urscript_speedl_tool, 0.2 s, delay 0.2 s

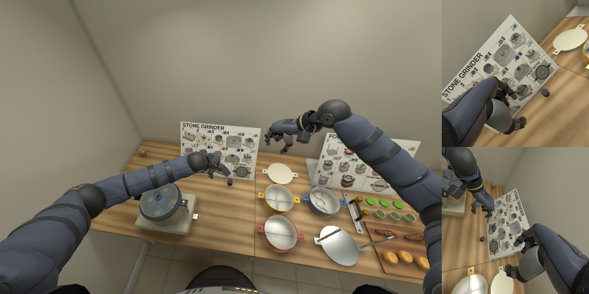R 200 454 402, 0 100 0, -71 0 70, 27, tips 14 18 124, 15 75 126, 6 44 74, -10 40 66, -22 39 60. L -30 644 416, -1 100 0, -38 -1 -93, 26, tips 15 -19 125, 15 -76 125, 6 -43 74, -10 -40 66, -21 -39 60. Base. Head 0 49. Camera 831, 0 75 66, 100 0 0

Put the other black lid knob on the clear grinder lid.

speedl(in_tool([0.000, 0.000, 0.000, 0.00, 0.00, 0.00]), a=5) # right
rq_move(183) # right
set_thumb([0.000, 0.000, 0.000]) # right
set_index([0.000, 0.000, 0.000]) # right
set_middle([0.000, 0.000, 0.000]) # right
set_ring([0.000, 0.000, 0.000]) # right
set_little([0.000, 0.000, 0.000]) # right
speedl(in_tool([0.084, -0.087, 0.129, 0.02, -0.01, 0.05]), a=5) # left
rq_move(186) # left
set_thumb([0.000, 0.000, 0.000]) # left
set_index([0.000, 0.000, 0.000]) # left
set_middle([0.000, 0.000, 0.000]) # left
set_ring([0.000, 0.000, 0.000]) # left
set_little([0.000, 0.000, 0.000]) # left
set_base([0.000, 0.000, 0.00])
set_head([0.00, 0.00])
